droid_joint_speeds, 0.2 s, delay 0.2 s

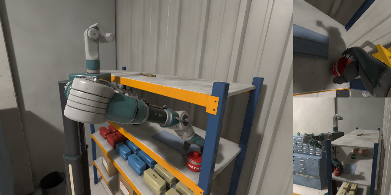R joints 106 56 -122 102 74 -34 31, 594 -199 1094, 3 1 -100, 91 41 3, 87, tips 15 -4 124, 21 98 125, 4 98 125, -13 98 122, -28 97 106. Torso joints 854. Camera 427 -751 1490, -9 97 -24, 99 10 3

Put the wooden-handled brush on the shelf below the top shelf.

[-0.27, 0.40, 0.29, 0.33, -1.05, 0.35, 0.68, 0.01, 0.000, -0.007, 0.000, 0.000, 0.007, 0.000, 0.000, 0.010, 0.000, 0.000, 0.010, 0.000, 0.001, 0.002, -0.005, 0.000]
